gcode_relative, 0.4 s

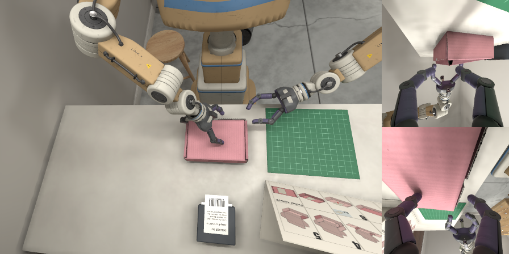R 415 10 890, -4 46 -89, -100 -1 3, 95, tips 0 -57 146, 0 55 147. L 363 123 892, 32 -88 -36, 94 34 0, 40, tips 0 29 146, 0 -28 146. Base. Camera 659 20 1573, -33 -16 -93, -8 99 -15

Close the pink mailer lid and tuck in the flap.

T1 G91 G1 X-2.2 Y-0.5 Z-4.1 A0.1 B1.4 C-0.3 S80.7
T1 M100 (thumb) 0.0 2.5 0.7
T2 G91 G1 X0.0 Y0.0 Z0.0 A0.0 B0.0 C0.0 S40.2
